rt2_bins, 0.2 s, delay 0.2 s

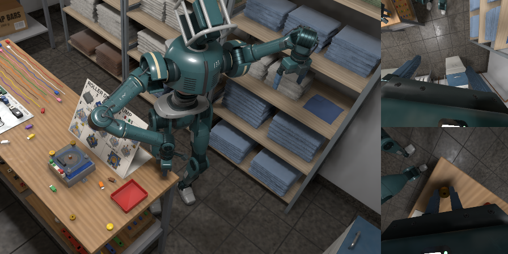R 322 -234 893, 1 0 -100, 94 -33 1, 24. L 398 232 1390, 0 0 -100, 0 100 0, 110. Base. Camera 1167 -655 2206, -59 36 -72, 40 91 12

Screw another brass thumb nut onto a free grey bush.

0 126 91 146 128 127 154 224 128 128 128 128 128 128 0 128 128 128
